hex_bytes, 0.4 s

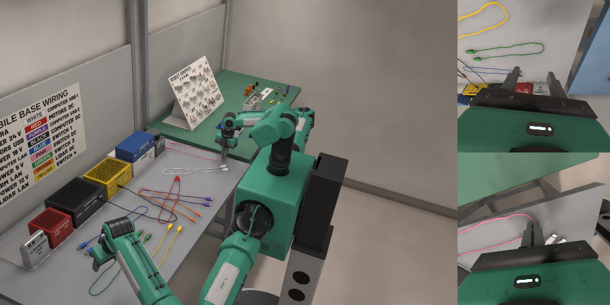R 80 1155 1793, -5 100 -8, 87 0 -49, 3. L -299 1004 893, -30 91 27, -67 0 -74, 60. Base. Camera 1178, 5 53 85, 100 -9 0

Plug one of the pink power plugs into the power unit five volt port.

849ADD7F2800800800FFF800800800800800800747800800800
